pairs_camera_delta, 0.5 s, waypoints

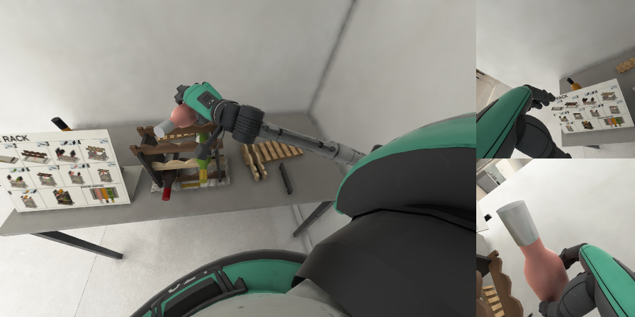R -134 -136 485, -40 -2 92, -63 -72 -29, 51, tips 16 13 125, 24 78 125, 6 79 125, -11 43 56, -22 42 51. L -532 -91 180, -1 63 78, 45 70 -55, 96, tips 15 12 123, 21 -106 124, 4 -106 125, -13 -107 122, -28 -104 102. Base. Head -27 50. Camera 657, 1 -62 -78

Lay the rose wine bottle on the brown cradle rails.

R: position x=-88 y=+10 z=+15 rotation rx=+7.0 ry=+1.7 rz=-20.7 grip=-15 thumb thumb_x=+1 thumb_y=+36 thumb_z=-10 index index_x=-2 index_y=-18 index_z=-3 middle middle_x=+0 middle_y=-14 middle_z=-3 ring ring_x=+0 ring_y=+0 ring_z=+0 little little_x=+0 little_y=+0 little_z=+0 | L: position x=+0 y=+0 z=-1 rotation rx=+0.1 ry=+0.1 rz=+0.0 | base forward=+0 left=+0 turn_left=+0.0 | head pan=+0.1 tilt=+0.0
